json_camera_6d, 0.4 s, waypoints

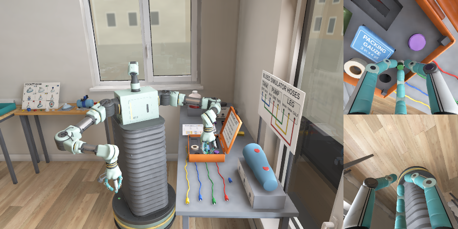R -321 421 1302, 3 94 35, -46 -30 84, 21, tips 0 -18 147, 16 9 147, -16 10 147. L 233 242 1502, 3 93 35, 92 11 -37, 19, tips 0 17 147, 15 -9 147, -15 -9 147. Base. Camera 828, -3 -93 -35
{"right": {"position": [-0.321, 0.421, 1.302], "rotation": [-0.888, 0.189, -0.418, -0.458, -0.300, 0.837], "gripper": 0.021, "thumb": [0.000, -0.018, 0.147], "index": [0.016, 0.009, 0.147], "middle": [-0.016, 0.010, 0.147]}, "left": {"position": [0.233, 0.242, 1.502], "rotation": [0.379, -0.338, 0.861, 0.925, 0.107, -0.365], "gripper": 0.019, "thumb": [0.000, 0.017, 0.147], "index": [0.015, -0.009, 0.147], "middle": [-0.015, -0.009, 0.147]}, "base": [0.000, 0.000, 0.000]}

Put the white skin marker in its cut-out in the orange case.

{"right": {"position": [-0.321, 0.420, 1.302], "rotation": [-0.889, 0.187, -0.419, -0.458, -0.300, 0.837], "gripper": 0.021, "thumb": [0.000, -0.018, 0.147], "index": [0.016, 0.009, 0.147], "middle": [-0.016, 0.010, 0.147]}, "left": {"position": [0.233, 0.209, 1.494], "rotation": [0.379, -0.338, 0.861, 0.925, 0.107, -0.365], "gripper": 0.019, "thumb": [0.000, 0.017, 0.147], "index": [0.015, -0.009, 0.146], "middle": [-0.015, -0.009, 0.147]}, "base": [0.000, 0.000, -0.001]}
